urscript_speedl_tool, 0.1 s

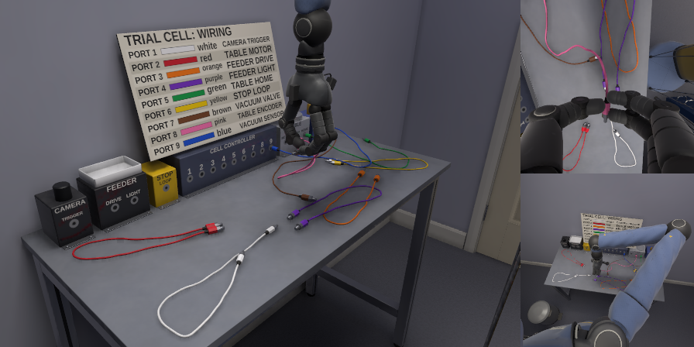R 101 334 863, -1 100 0, 63 1 -78, 2, tips 0 -15 159, 15 8 161, -15 12 160. Camera 505, 0 41 91, 100 0 0

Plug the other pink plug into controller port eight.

speedl(in_tool([0.198, -0.123, -0.113, -0.01, -0.02, 1.70]), a=5)
rq_move(255)
set_thumb([0.000, 0.011, -0.009])
set_index([0.000, 0.000, 0.000])
set_middle([0.000, 0.000, 0.000])
